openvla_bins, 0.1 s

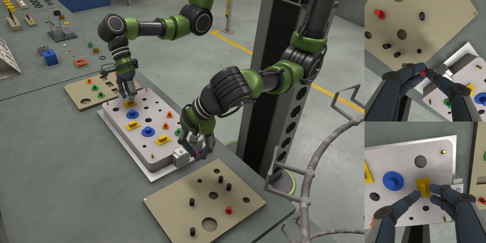R -191 -92 1047, 0 77 64, -55 -53 64, 16, tips 0 -18 146, 12 15 146, -12 16 146. L 38 86 808, -1 78 63, -96 -17 20, 0, tips 0 9 146, 12 -8 147, -12 -9 147. Base. Camera 668, 0 -77 -64

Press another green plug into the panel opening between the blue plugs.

118 121 133 128 137 135 33 128 128 128 128 128 129 128 129 129 123 117 137 128 128 128 0 128 128 128 128 128 128 128 128 128 128 128 128
